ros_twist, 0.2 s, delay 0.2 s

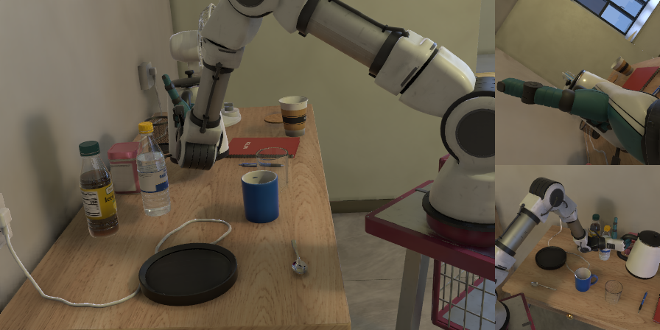R 394 -830 210, 16 -98 7, -99 -16 6, 23, tips 118 2 56, 20 40 63, 5 40 64, -10 36 59. Camera 1086 288 559, -60 -72 -36, -75 66 -7

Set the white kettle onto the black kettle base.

twist: {linear: {x: -0.006, y: 0.003, z: 0.092}, angular: {x: -0.09, y: 0.05, z: 0.00}}
gripper: {position: 0.025}
thumb: {thumb_x: 0.000, thumb_y: 0.000, thumb_z: 0.000}
index: {index_x: 0.000, index_y: 0.000, index_z: 0.000}
middle: {middle_x: 0.000, middle_y: 0.000, middle_z: 0.000}
ring: {ring_x: 0.000, ring_y: 0.000, ring_z: 0.000}
